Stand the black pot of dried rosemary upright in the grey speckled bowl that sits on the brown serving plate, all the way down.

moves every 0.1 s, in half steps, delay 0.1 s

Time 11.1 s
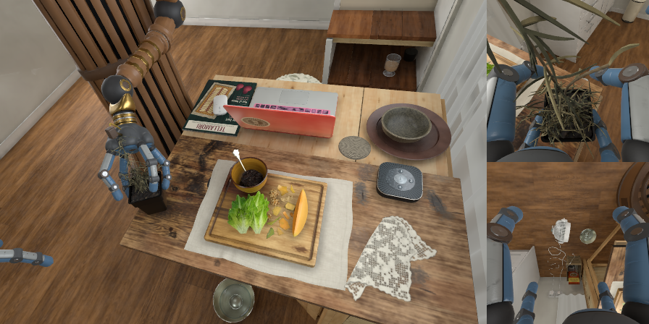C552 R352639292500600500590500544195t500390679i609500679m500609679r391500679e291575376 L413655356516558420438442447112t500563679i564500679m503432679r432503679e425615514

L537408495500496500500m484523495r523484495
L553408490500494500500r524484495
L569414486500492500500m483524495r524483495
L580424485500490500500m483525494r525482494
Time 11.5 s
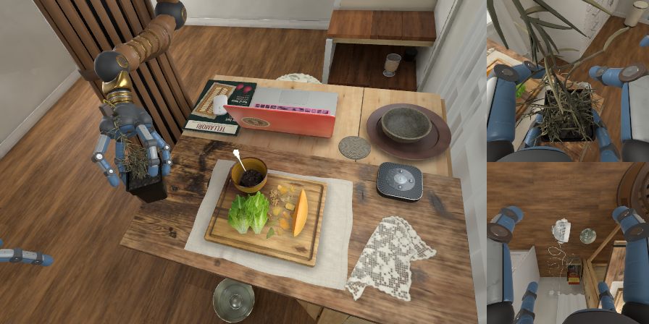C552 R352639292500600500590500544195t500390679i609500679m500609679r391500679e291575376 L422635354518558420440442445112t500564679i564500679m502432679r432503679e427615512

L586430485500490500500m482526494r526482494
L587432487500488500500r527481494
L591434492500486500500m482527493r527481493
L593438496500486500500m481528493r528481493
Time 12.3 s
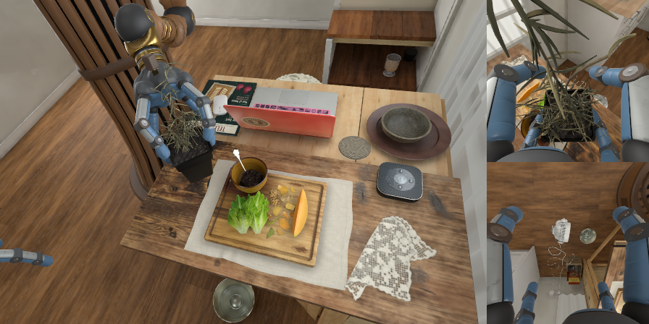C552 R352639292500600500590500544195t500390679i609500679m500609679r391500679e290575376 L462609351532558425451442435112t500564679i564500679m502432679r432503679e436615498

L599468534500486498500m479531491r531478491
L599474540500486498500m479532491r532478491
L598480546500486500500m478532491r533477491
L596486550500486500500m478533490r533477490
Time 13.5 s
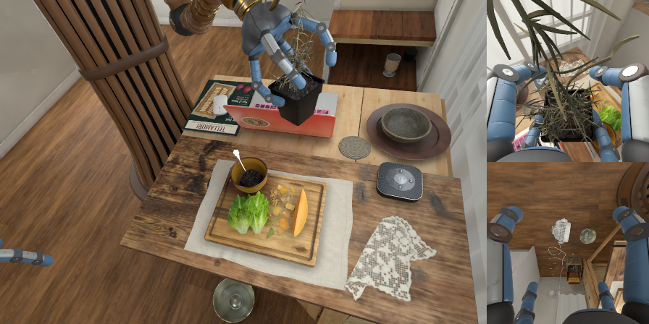C552 R352639292500600500590500544195t500390679i609500679m500609679r391500679e290575376 L526600381553558438473443423112t500564679i564500679m502432679r432502679e441615499

L596494554500486500500m475539487r539474487
L598498554500486500500m474539486r540474486
L598504550500486500500m474540486r540473486
L598512548500486500500r541473486
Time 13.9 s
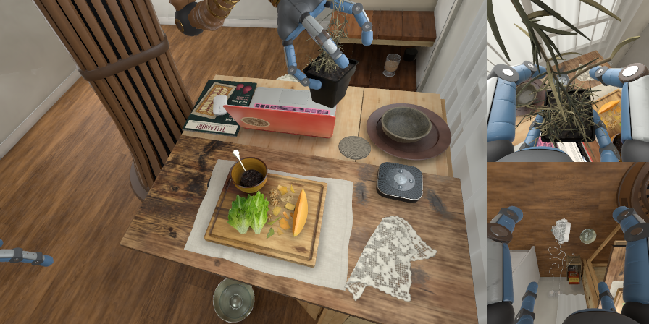C552 R352639292500600500590500544195t500390679i609500679m500609679r391500679e290575376 L548599392559558444481442421111t500564679i564500679m502433679r432502679e446615497

L597522544500486500500m473541485r542472485
L595528540500486500500
L593538536500486498500m473542484r543472484
L592548530500486498500m472542484r543471484
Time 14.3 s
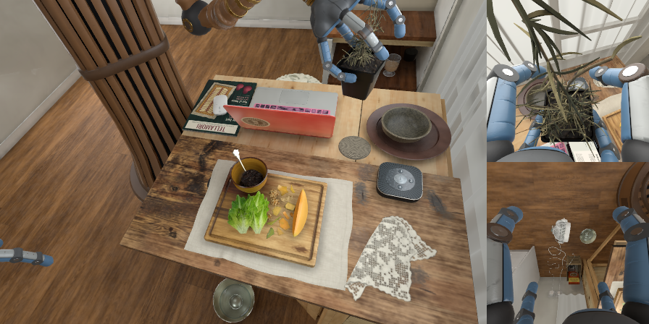C552 R352639292500600500590500544195t500390679i609500679m500609679r391500679e290575376 L570605401565558450489442419111t500564679i564500679m502433679r433503679e453614495

L586558525500486500500m472543484r544471483
L583562521500486500500
L581566517500486500500m471543484r545470483
L579570515500488500500m470544484
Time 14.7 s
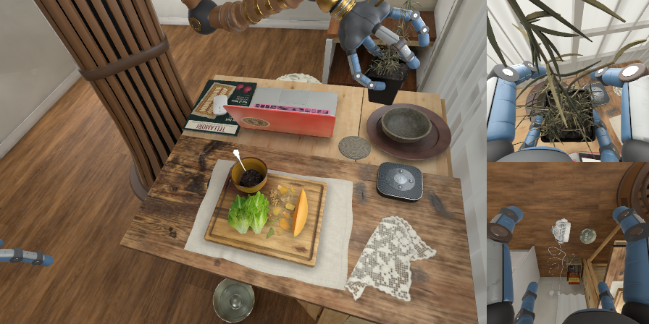C552 R352639292500600500590500544195t500390679i609500679m500609679r391500679e290575376 L589618406569558457498442418111t500564679i564500679m503433679r433503679e459612493

L575572512500490498500m470544483r545469483
L575572512500490498500e543486488
L571568512m469545483
L565562511500496500500r546469482
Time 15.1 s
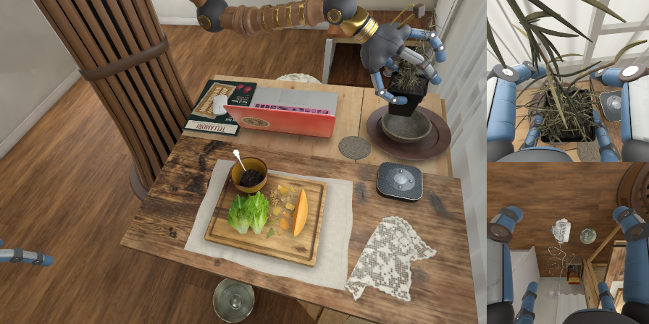C552 R352639292500600500590500544195t500390679i609500679m500609679r391500679e290575376 L607634408573557462504442418111t500564679i564500679m503433679r433503679e467610490

L551548508
L536534507m469545482
L516516503
hold
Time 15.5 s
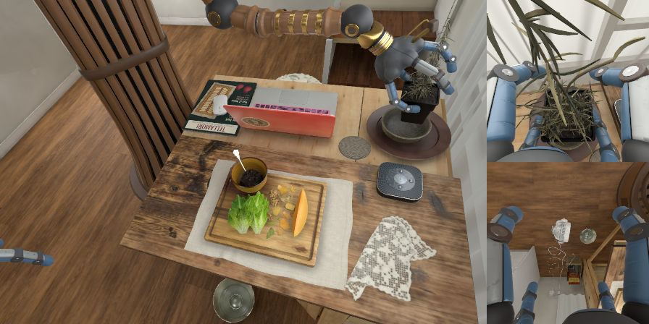C552 R352639292500600500590500544195t500390679i609500679m500609679r391500679e290575376 L618645410573558463505442419111t500564679i564500679m503433679r433503679e475607487

hold
hold
hold
hold
L498500502
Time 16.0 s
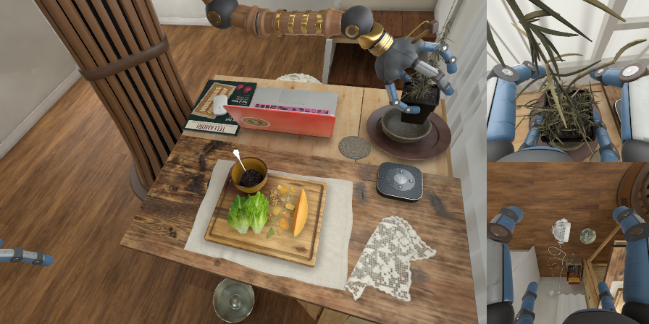C552 R352639292500600500590500544195t500390679i609500679m500609679r391500679e290575376 L618645409573557463504442419111t500564679i564500679m503433679r433503679e475607487

L494518503
L490538503
L490552503
L492556503
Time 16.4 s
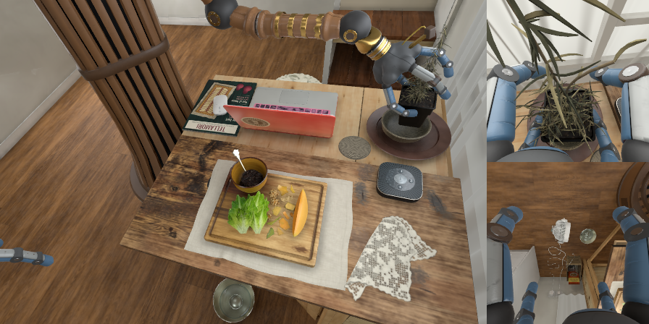C552 R352639292500600500590500544195t500390679i609500679m500609679r391500679e290575376 L617649410573557463504442418111t500564679i564500679m503433679r433503679e474607487

L496548504
L498536504
L498524504
L498516504
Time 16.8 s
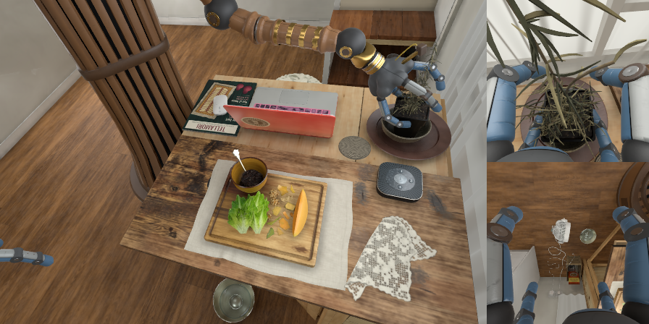C552 R352639292500600500590500544195t500390679i609500679m500609679r391500679e290575376 L616660410573557463504442418111t500564679i564500679m503433679r433503679e474607487

L498508502
hold
hold
Lm468544483
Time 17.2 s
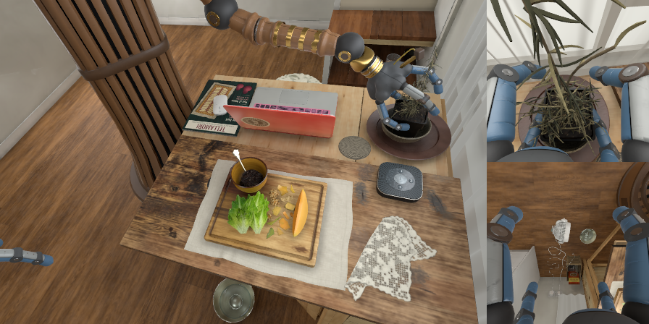C552 R352639292500600500590500544195t500390679i609500679m500609679r391500679e290575376 L616663410573557463504442418110t500564679i564500679m505434678r435504679e474607487

Lt500503500i503500500m496499500r499496500
Lt500509500i508500500m495492500r492495500
L500500504t500514500i514500500m494485500r485495500
Lt500517500i517500500m493479500r479494499
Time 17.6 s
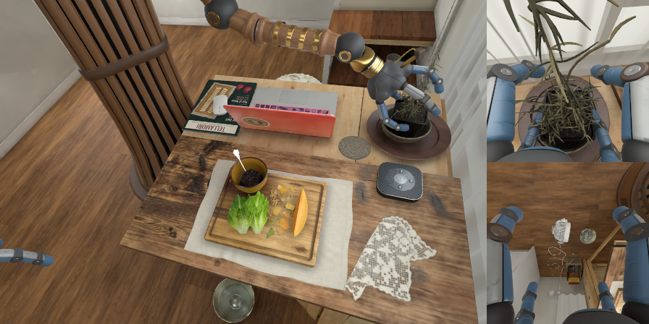C552 R352639292500600500590500544195t500390679i609500679m500609679r391500679e290575376 L616662410573558463504442418120t500569679i568500679m503430679r430502679e474607487

Lt500517500i519500500m496478499r476497498
Lt500518500i519500500m500483500r482500500
Lt500517500i519500500m502486500r486502500
Lt500516500i518500499m502486500r486502500
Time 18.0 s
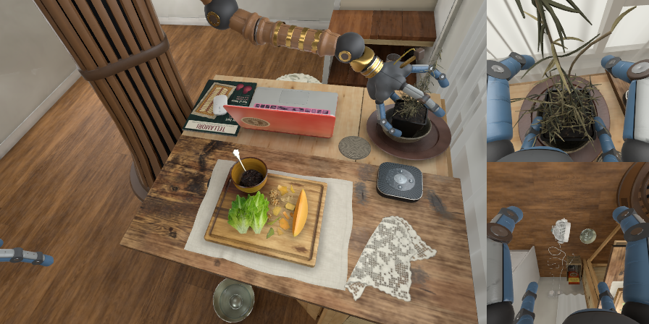C552 R352639292500600500590500544195t500390679i609500679m500609679r391500679e290575376 L616663410573558463504442418165t500591679i590500679m498406679r405499678e474607487

Lt500513501i516500500m501484500r484501500
Lt500509500i511500499m501483498r490501500
Lt500508499i505500500m500483497
Lt500504499m500486496r501500501
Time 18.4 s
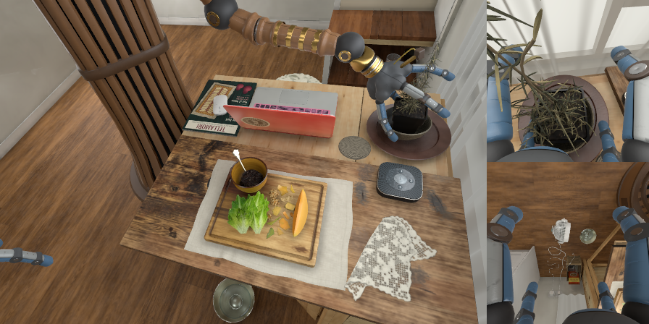C552 R352639292500600500590500544195t500390679i609500679m500609679r391500679e290575376 L616662409573557463504442418192t500607680i609500679m501395681r389500678e474607487

L500498504t500492499m499496498r506500500
L498486504t500492500
L491474507r505500500
L485462509t500498500r505500500
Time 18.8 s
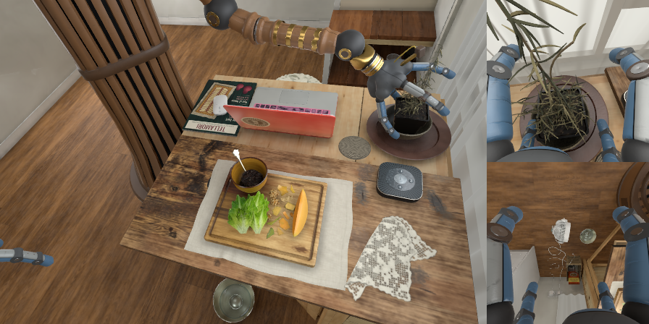C552 R352639292500600500590500544195t500390679i609500679m500609679r391500679e290575376 L615660410573558464505443418192t500602679i610500679m501391679r395500679e474607487

L473456514r505500500
L458452521
R500498502 L446448528t500499500
L435446533t500495502i487500504m500513504r511500503
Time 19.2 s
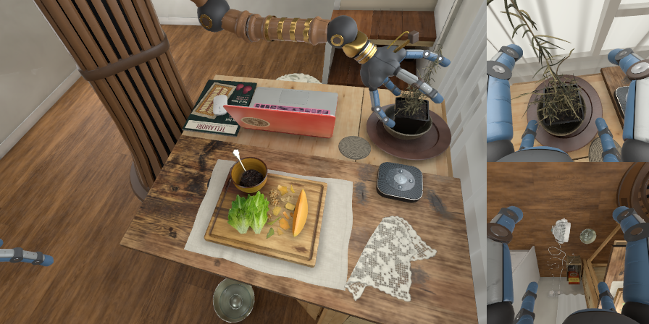C552 R352639292500600500590500544195t500390679i609500679m500609679r391500679e290575376 L608650414573558463505442418191t500601679i610500679m500390679r400500679e467610490

L433446535t500502500i498500500m500503500r500499500
L435448533t500500499i497500500m500504500r499500500
L444456527t500502499i501500498m499500498
L458468523i498500499m499502499r497500499
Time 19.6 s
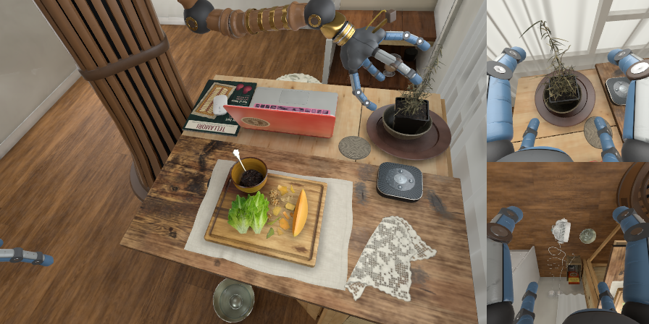C552 R352639292500600500590500544195t500390679i609500679m500609679r391500679e290575376 L594639421573557463504442418184t500600679i605500680m500396680r402500680e454614497

R500498502 L475480516i497500499m500504499
L489490507i497500500m500503500
Lt500490502i487500503m500513503r514500503
Lt500480502i473500504m500528504r530500503
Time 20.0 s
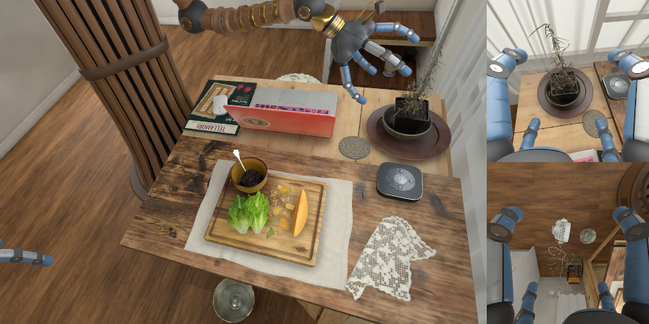C552 R352639292500600500590500544195t500390679i609500679m500609679r391500679e291575376 L589635423573557463504442418180t500600679i601500679m500400679r400500679e449615500

Lt500499500i498500500m500503500r503500500
Lt500509498i509500497m500490497r488500497
Lm500482497
Li508500498m500490498r489500498
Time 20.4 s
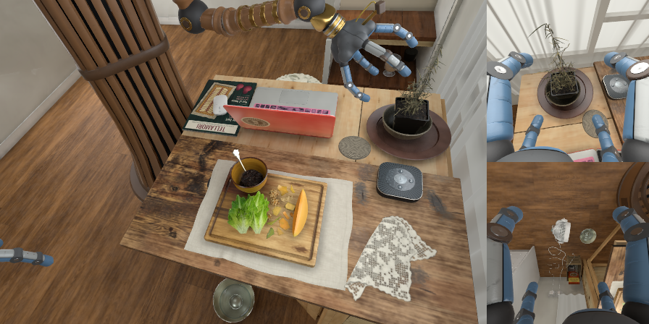C552 R352639292500600500590500544195t500390679i609500679m500609679r391500679e291575376 L589635423573558463504442418171t500597680i595500680m500406680r407500680e449615500

hold
Lr499500500
hold
hold
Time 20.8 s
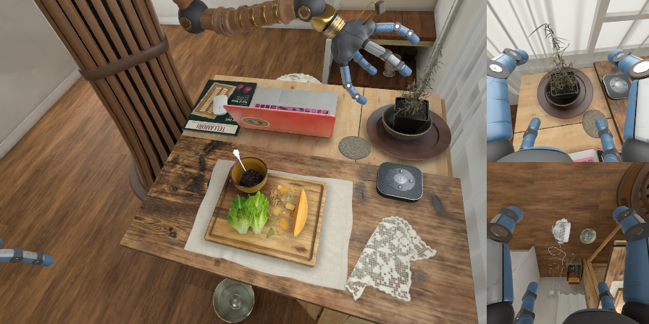C552 R352639292500600500590500544195t500390679i609500679m500609679r391500679e290575376 L589635423573558463504442418180t500600679i600500679m500400679r400500679e449615500

hold
hold
hold
hold
